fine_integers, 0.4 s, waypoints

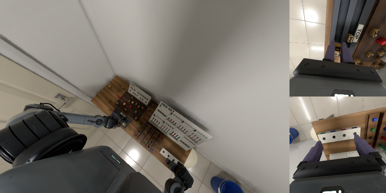R 159 -259 138, 0 0 -100, 0 100 0, 94. L 147 280 53, 17 0 -99, 99 -1 17, 21. Base. Head 37 69. Camera 204 34 971, 29 22 -93, 60 -80 0
15905,-25898,13842,-4,-31409,-12,9400,14721,27975,5329,21416,21213,1826,2080,0,0,0,6458,12014

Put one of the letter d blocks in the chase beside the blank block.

15946,-25935,13859,-8,-31423,12,9400,14936,28090,4245,21403,21218,1852,1187,-8,-10,3,6448,12011
